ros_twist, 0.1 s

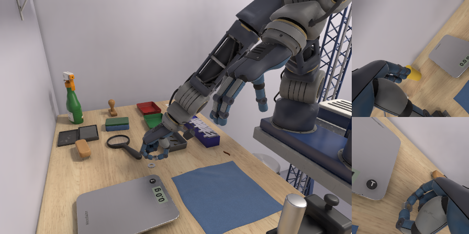R 740 -138 46, 0 0 -100, 93 -37 0, 6, tips 15 25 90, 15 50 92, 5 38 53, -9 36 48. L 652 107 286, 0 0 -100, -100 0 0, 81, tips 13 10 103, 18 -89 104, 3 -89 105, -11 -90 102. Camera 892 395 436, -35 -84 -42, -93 38 1

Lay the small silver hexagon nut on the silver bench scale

right_twist: {linear: {x: 0.093, y: 0.096, z: 0.057}, angular: {x: -0.01, y: -0.01, z: 0.62}}
right_gripper: {position: 0.000}
right_thumb: {thumb_x: 0.000, thumb_y: 0.000, thumb_z: 0.000}
right_index: {index_x: 0.000, index_y: 0.000, index_z: 0.000}
right_middle: {middle_x: 0.000, middle_y: 0.000, middle_z: 0.000}
right_ring: {ring_x: 0.000, ring_y: 0.000, ring_z: 0.000}
left_twist: {linear: {x: 0.000, y: 0.000, z: 0.000}, angular: {x: 0.00, y: 0.00, z: 0.00}}
left_gripper: {position: 0.081}
left_thumb: {thumb_x: 0.000, thumb_y: 0.000, thumb_z: 0.000}
left_index: {index_x: 0.000, index_y: 0.000, index_z: 0.000}
left_middle: {middle_x: 0.000, middle_y: 0.000, middle_z: 0.000}
left_ring: {ring_x: 0.000, ring_y: 0.000, ring_z: 0.000}
